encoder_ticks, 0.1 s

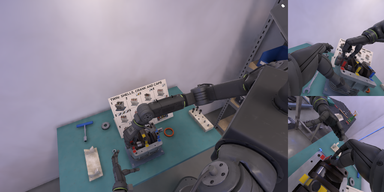R joints 43 6 -69 76 50 -54 -15, 464 131 223, 0 0 -100, 29 96 0, 3, tips 13 29 104, 13 51 105, 5 38 58, -8 35 52, -18 34 47. L joints 37 62 -97 89 56 42 66, 417 206 226, 13 -92 -36, -98 -7 -20, 81, tips 12 25 95, 18 -104 95, 3 -104 96, -10 -104 93, -24 -101 75. Torso joints 938. Base. Camera 138 363 976, 48 -50 -72, -75 -66 -4
2540,2111,1268,2916,2621,1430,1882,3,13,29,104,13,51,105,5,38,58,-8,35,52,-18,34,47,2463,2759,940,3064,2688,2531,2804,81,12,25,95,18,-104,95,3,-104,96,-10,-104,93,-24,-101,75,938,0,0,2048

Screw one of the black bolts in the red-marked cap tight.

2540,2111,1268,2916,2620,1429,1883,8,14,25,104,12,55,105,5,38,57,-8,35,51,-18,34,47,2463,2759,940,3063,2687,2531,2804,81,13,26,94,18,-104,95,4,-105,96,-10,-105,93,-24,-100,76,938,0,0,2048
